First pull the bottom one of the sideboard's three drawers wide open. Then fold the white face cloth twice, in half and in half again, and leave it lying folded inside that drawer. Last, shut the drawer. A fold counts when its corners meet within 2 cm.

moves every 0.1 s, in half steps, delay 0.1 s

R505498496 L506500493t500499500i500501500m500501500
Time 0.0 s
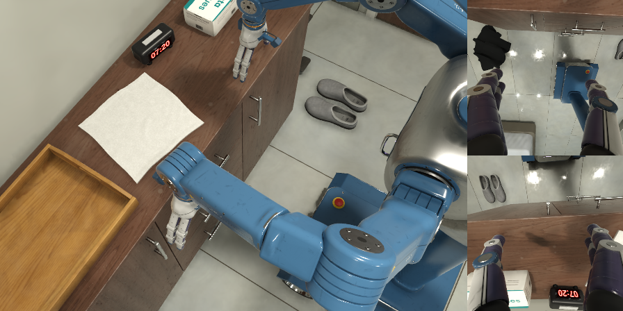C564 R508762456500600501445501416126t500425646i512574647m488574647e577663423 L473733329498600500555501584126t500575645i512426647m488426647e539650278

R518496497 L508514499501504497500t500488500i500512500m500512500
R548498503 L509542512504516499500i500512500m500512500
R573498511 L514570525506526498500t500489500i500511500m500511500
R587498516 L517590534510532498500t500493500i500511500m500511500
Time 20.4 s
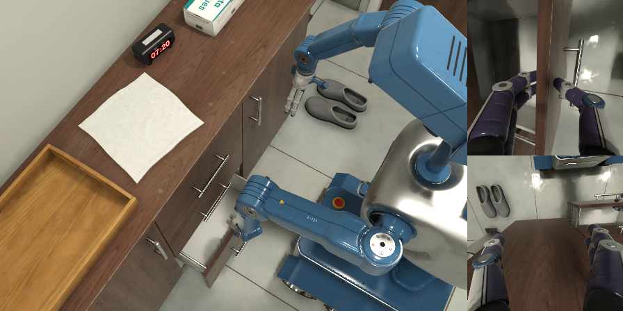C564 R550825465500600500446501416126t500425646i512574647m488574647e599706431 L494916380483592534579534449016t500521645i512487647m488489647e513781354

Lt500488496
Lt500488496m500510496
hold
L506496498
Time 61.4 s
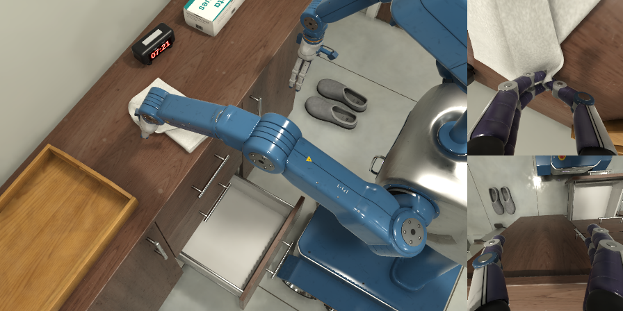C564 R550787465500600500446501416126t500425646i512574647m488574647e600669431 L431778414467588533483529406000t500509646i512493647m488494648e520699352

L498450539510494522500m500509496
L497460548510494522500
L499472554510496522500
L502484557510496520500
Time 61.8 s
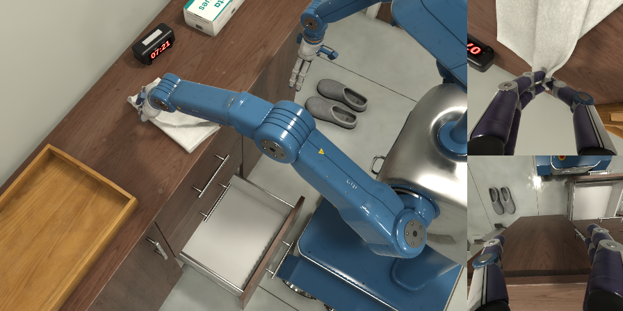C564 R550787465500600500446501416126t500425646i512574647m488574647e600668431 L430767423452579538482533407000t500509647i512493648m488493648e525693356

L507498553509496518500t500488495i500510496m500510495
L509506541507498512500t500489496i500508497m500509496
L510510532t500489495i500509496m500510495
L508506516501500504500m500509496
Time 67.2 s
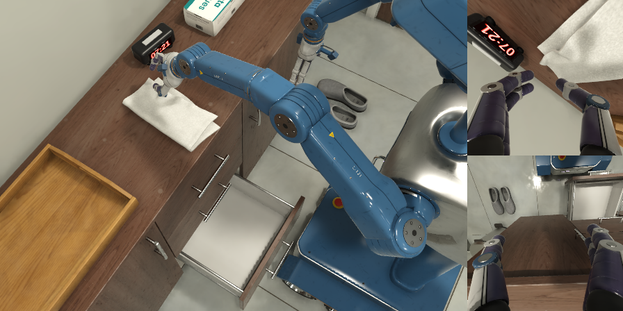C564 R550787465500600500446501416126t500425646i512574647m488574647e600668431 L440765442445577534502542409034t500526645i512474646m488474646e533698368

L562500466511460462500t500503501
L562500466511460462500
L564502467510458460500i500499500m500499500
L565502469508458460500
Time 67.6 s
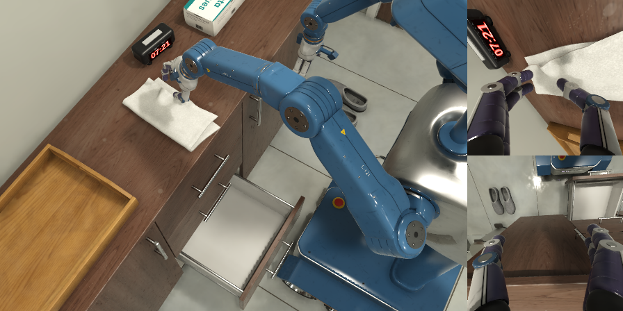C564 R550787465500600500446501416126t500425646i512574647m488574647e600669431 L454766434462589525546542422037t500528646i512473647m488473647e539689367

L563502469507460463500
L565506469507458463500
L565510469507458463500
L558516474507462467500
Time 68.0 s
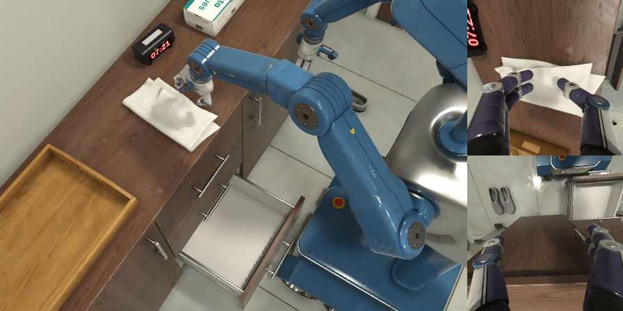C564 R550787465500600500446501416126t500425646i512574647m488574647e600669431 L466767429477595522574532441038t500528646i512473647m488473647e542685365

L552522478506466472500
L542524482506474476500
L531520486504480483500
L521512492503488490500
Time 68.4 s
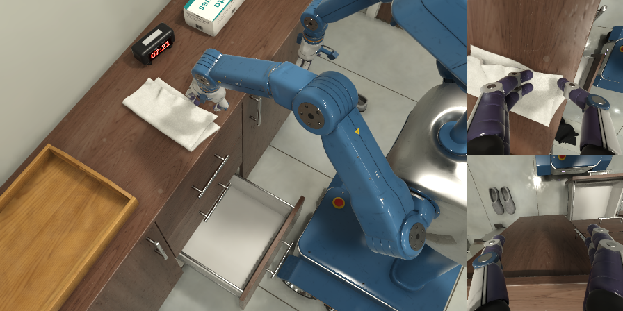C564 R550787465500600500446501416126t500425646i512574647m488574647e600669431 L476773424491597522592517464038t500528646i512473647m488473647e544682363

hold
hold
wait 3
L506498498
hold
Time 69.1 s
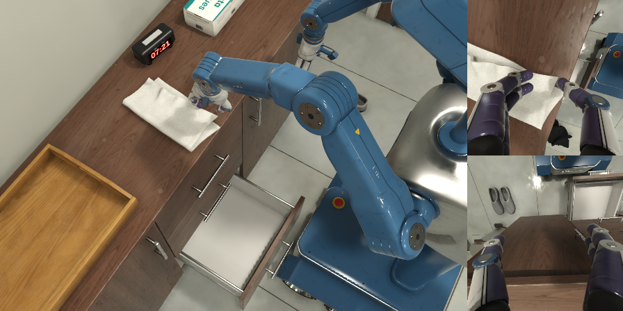C564 R550787465500600500446501416126t500425646i512574647m488574647e600668431 L477774424492597522592516465038t500528646i512473647m488473647e544682363

hold
L502512499
L501526502501500504500
L503530501
L504526500
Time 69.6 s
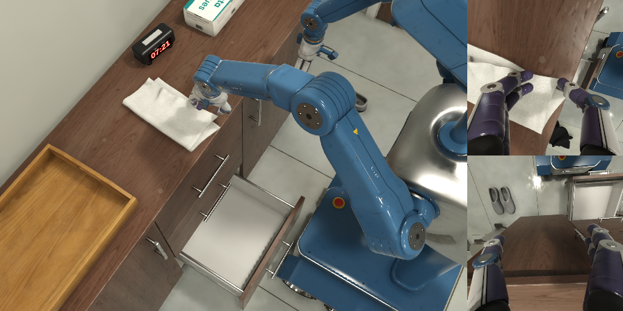C564 R550787465500600500446501416126t500425646i512574647m488574647e600668431 L476777424490597523592517465038t500528646i512473647m488473647e543683364

L506514498
hold
hold
hold
L504500499
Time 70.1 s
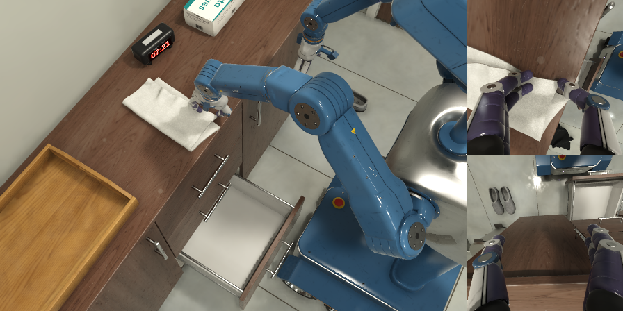C564 R550787465500600500446501416126t500425646i512574647m488574647e600668431 L476780424490597523592518465038t500528646i512473647m488473647e542684365

L504504499
L506508498
L506510498
L506510500
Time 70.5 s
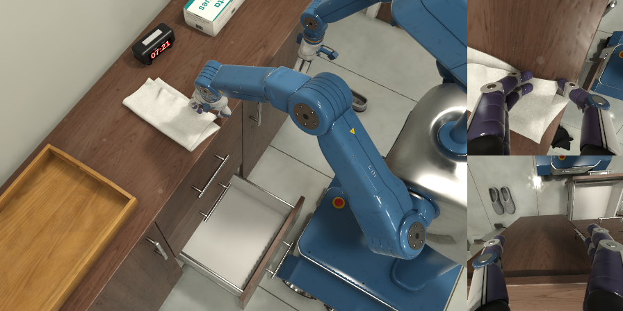C564 R550787465500600500446501416126t500425646i512574647m488574647e600668431 L476782424490597523592518465038t500528646i512473647m488473647e542685365

L506510498
L504498499
R502500499
hold
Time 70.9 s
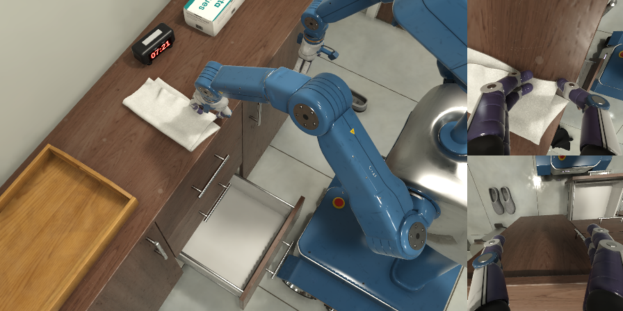C564 R550788465500600500446501416126t500425646i512574647m488574647e600669431 L476782425490597523592517465037t500528646i512473647m488473647e542685365

hold
hold
Lt500501500
L504500499500502500500t500495500i500506500m500505500
L504500500
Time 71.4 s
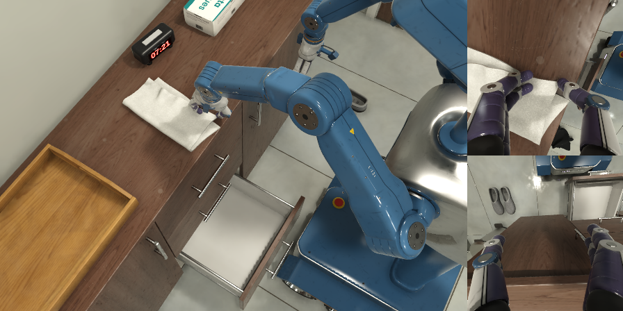C564 R551787465500600500446501416126t500425646i512574647m488574647e600668431 L476782424490597523592517465038t500528646i512473647m488473647e542685365

L503500501500504500500t500495500m500505500
L502500499500506500500t500495500i500506500m500505500
L499500498500506500500t500495500i500506500m500505500
L500500500500506500500t500495500i500506500m500505500
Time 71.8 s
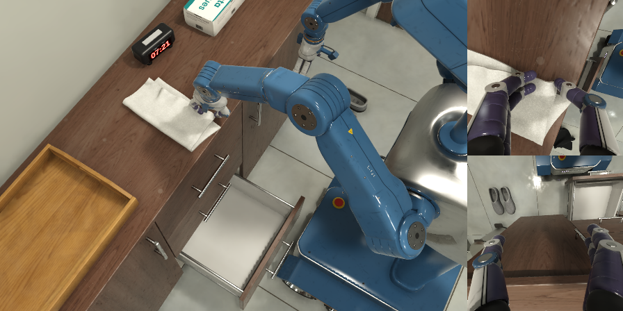C564 R551787465500600500446501416126t500425646i512574647m488574647e600668431 L476782425491597523591517463026t500522645i512479647m488478647e541686365

L500500500501506502500t500495500i500506500m500505500
L500500500499506503500t500495500i500506500m500505500
L500500500498508501500t500495500i500506500m500505500
L499502498500510500500t500495500i500506500m500505500
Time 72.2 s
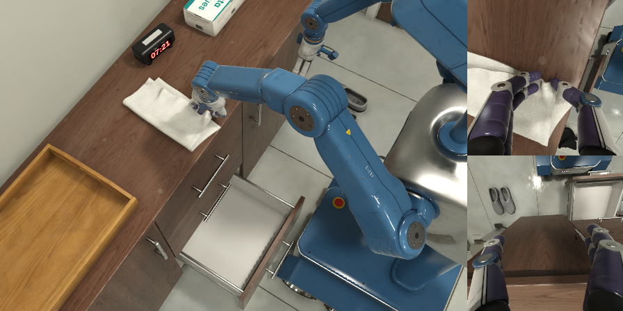C564 R551787465500600500446501416126t500425646i512574647m488574647e600668431 L474783425491597523589518459014t500516645i512487647m488483647e540687365

L497500499501510502500t500495500i500506500m500506500
L500500500498510501500t500495500i500506500m500505500
L500500500497510499500t500495500i500506500m500505500
L500500500498506494500t500495500i500506500m500506500
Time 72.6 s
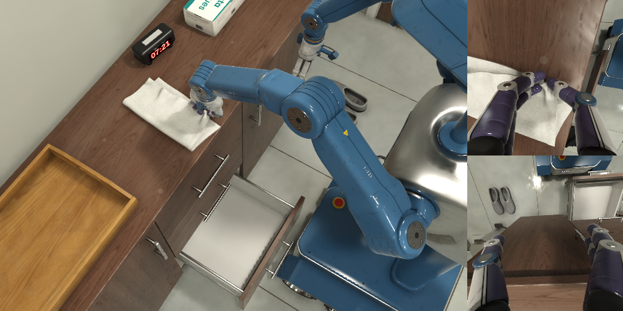C564 R551787465500600500446501416126t500425646i512574647m488574647e600668431 L473783425492597522586518452002t500510646i512493647m488488647e539688365

L500502500499504492500t500494500
L500502500500502494500t500494499i500503499m500506499
L500502500500500494500t500495497i500504498m500504498
L502504499t500488494i500509496m500509496
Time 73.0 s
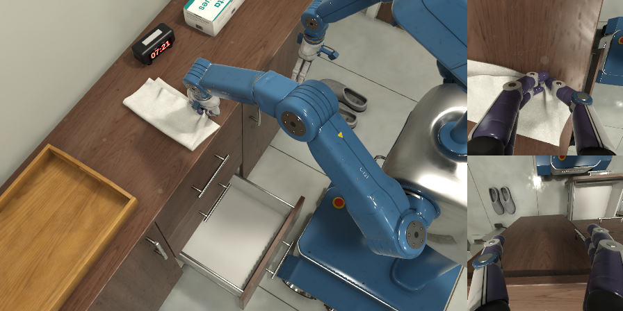C564 R551787465500600500446501416126t500425646i512574647m488574647e600668431 L472782426496598521585514449000t500508647i512498648m488491648e536690365

Lt500483491i500513494m500514494
Lt500481490i500513493m500515494
hold
Lt500482491
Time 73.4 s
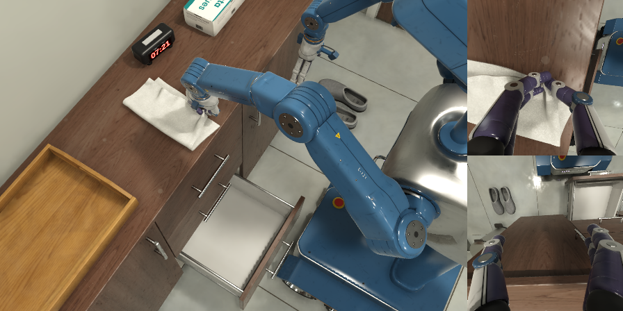C564 R551787465500600500446501416126t500425646i512574647m488574647e600668431 L472782426498598521585513450000t500507646i512502646m488492647e535691365

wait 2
L504492494
L502480493
L498474490
L496470484
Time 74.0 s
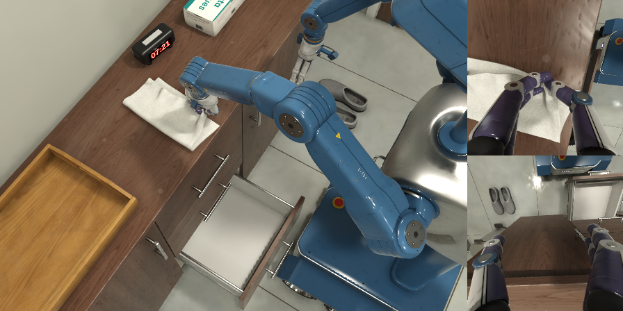C564 R550788465500600500446501416126t500425646i512574647m488574647e600668431 L472780425498598521585513450000t500507646i512502646m488492647e535690364

L492470479
L490472478
L485474478
L486476480
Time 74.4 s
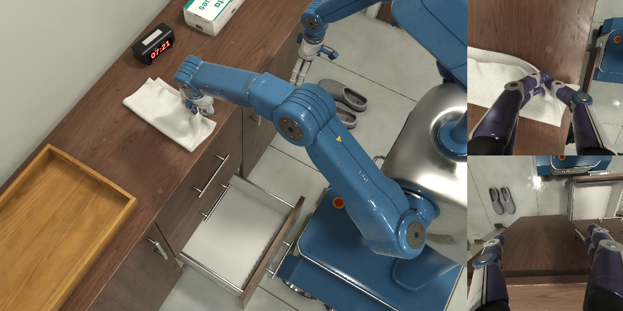C564 R551787465500600500446501416126t500425646i512574647m488574647e600668431 L469774421498598521585513450000t500507646i512502646m488492647e534688361

L494484485
hold
hold
hold
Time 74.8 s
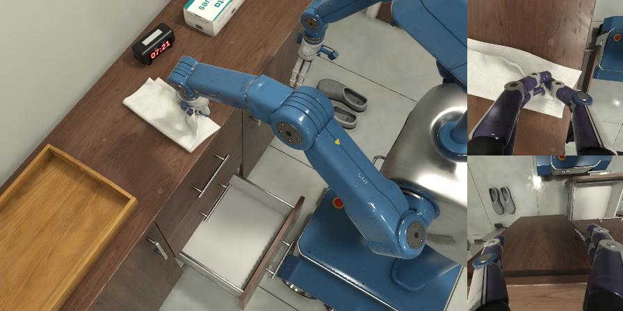C564 R551787465500600500446501416126t500425646i512574647m488574647e600668431 L466772419498598521585513450000t500507646i512502646m488492647e533687359

hold
L512500493
L520502486
L522500485
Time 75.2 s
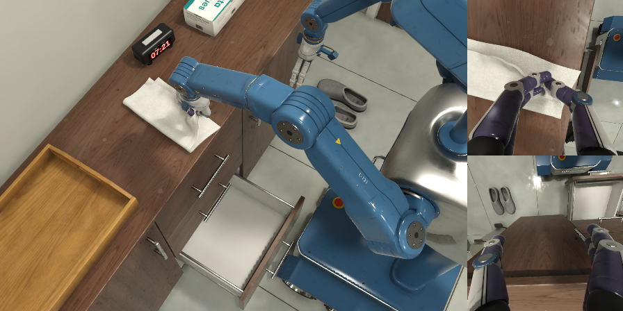C564 R550787465500600500446501416126t500425646i512574647m488574647e600668431 L467772418498598521585512450000t500507646i512502646m488492647e534686359

L522500485
L520500486
L520502486
L514500491
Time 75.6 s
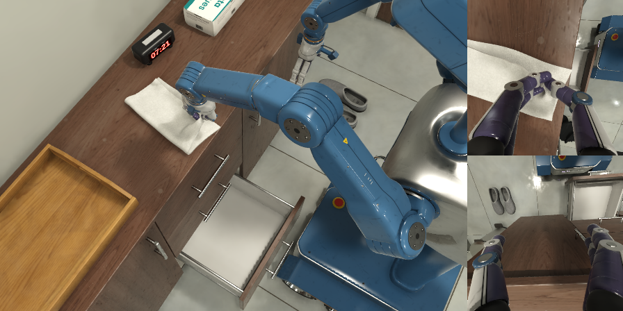C564 R550787465500600500446501416126t500425646i512574647m488574647e600668431 L471773416498598521585513450000t500507646i512502646m488492647e536683358

L509498495
hold
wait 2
L510500503
L514502510
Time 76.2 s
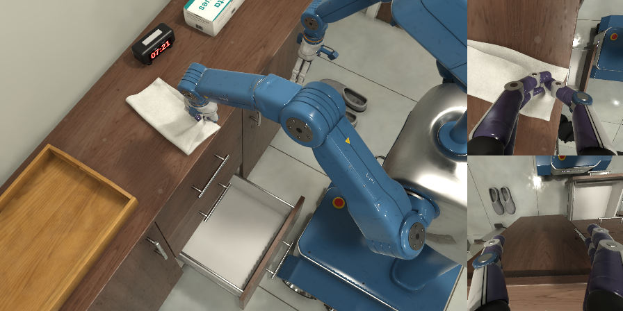C564 R550787465500600500446501416126t500425646i512574647m488574647e600668431 L472773415498598521585513450000t500507646i512502646m488492647e537681357

L515504511
L515502511
hold
L506498500
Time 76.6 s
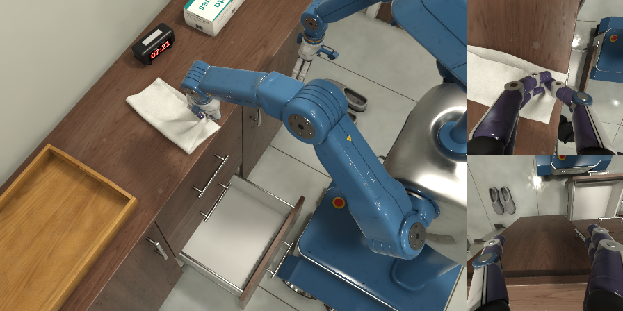C564 R550787465500600500446501416126t500425646i512574647m488574647e600668431 L474774417498598521585512450000t500507646i512502646m488492647e539682359

hold
hold
L503508501
L504518505
L503522507
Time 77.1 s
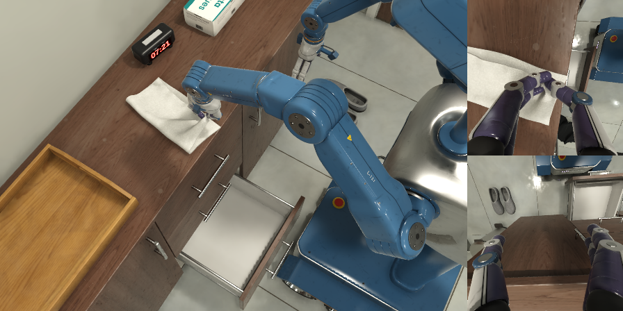C564 R551787465500600500446501416126t500425646i512574647m488574647e600668431 L474775418498598521585513450000t500507646i512502646m488492647e538682360

L502520506
L502520506
L504518505
L505512502
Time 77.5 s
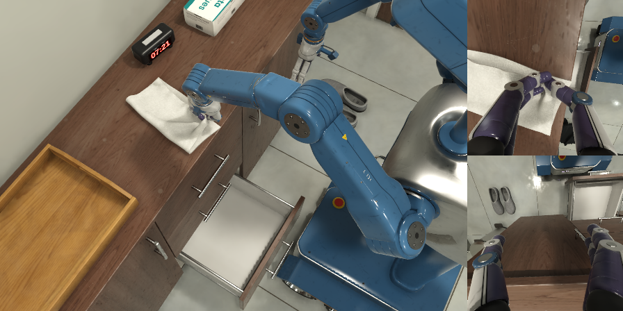C564 R550787465500600500446501416126t500425646i512574647m488574647e600668431 L474780419498598521585512450000t500507646i512502646m488492647e537686361

L504504500
hold
hold
L504496499t500483491i500510495m500514494
L504494499t500492495i500501498m500506497
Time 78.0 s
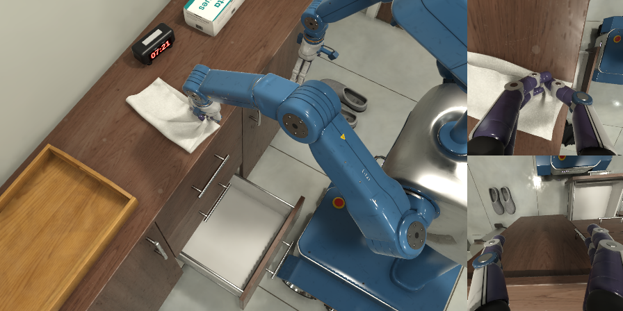C564 R551787465500600500446501416126t500425646i512574647m488574647e600668431 L474782420498598521585513450000t500507646i512502646m488492647e536687362

L504494499t500510499i500484501m500491500
L506494498t500518500i500477501m500481500
L506494498t500519500i500473501m500479500
L506494498t500518500
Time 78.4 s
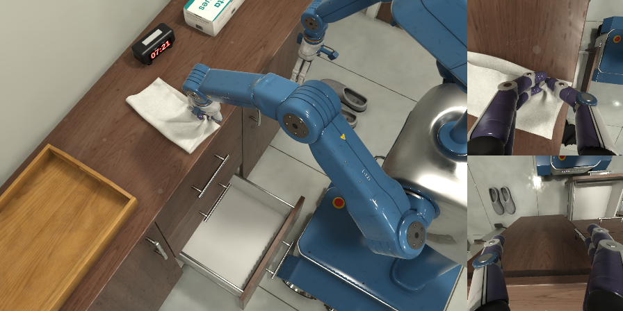C564 R550787465500600500446501416126t500425646i512574647m488574647e600668431 L474781420498598521586512450010t500514645i512490646m488485646e537686362

L504494499t500509500i500489500m500493500
L504492499m500498500
L506490498
L506482498
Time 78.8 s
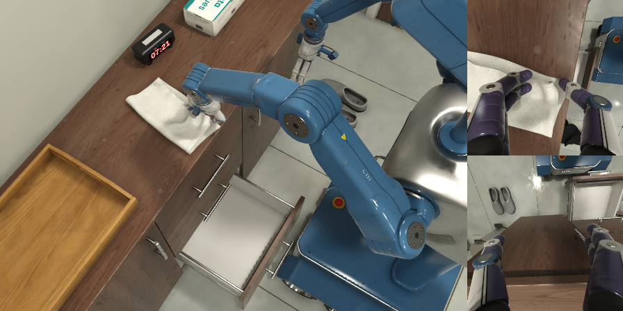C564 R550787465500600500446501416126t500425646i512574647m488574647e600668431 L474780420498598521585513450042t500530645i512471647m488471646e537686362

L506470498
L506460498
L506452498
L506450498
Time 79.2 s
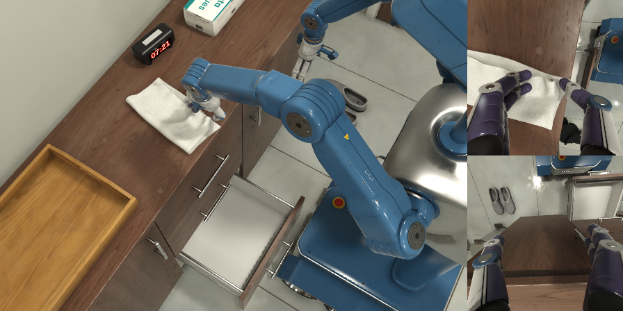C564 R550787465500600500446501416126t500425646i512574647m488574647e600668431 L474774420498598521586513450042t500530645i512471647m488471646e538684361

L503468497
L503488497
hold
hold
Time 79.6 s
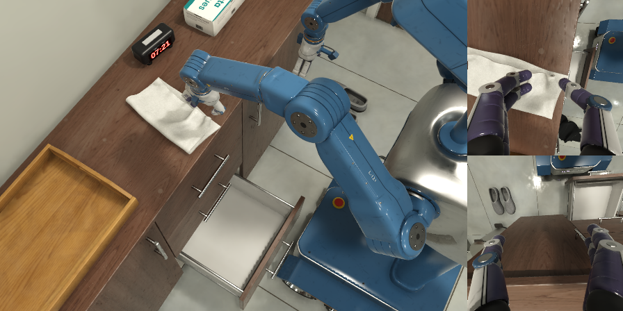C564 R551787465500600500446501416126t500425646i512574647m488574647e600668431 L474768420498598521585513450042t500530645i512471647m488471646e539681360

L506504498498506505500
L507510495495512508500
L507512495492514507500
L505514496492514507500
